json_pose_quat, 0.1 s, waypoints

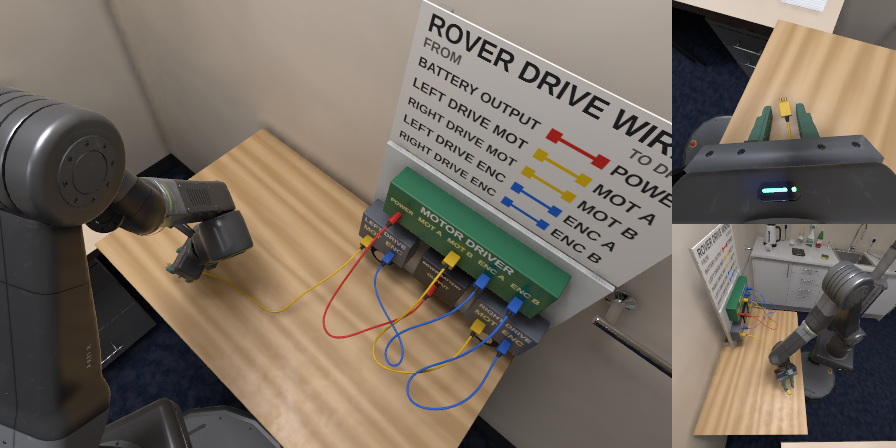R 420 -226 52, 45 46 -77, 71 -70 0, 34. Camera -67 -296 843, 45 -30 -84, -47 -88 6
{"arm": {"position": [0.420, -0.226, 0.052], "rotation": [0.134, -0.867, -0.363, -0.315], "gripper": 0.034}}

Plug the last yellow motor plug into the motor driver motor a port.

{"arm": {"position": [0.426, -0.225, 0.028], "rotation": [0.150, -0.841, -0.420, -0.306]}}
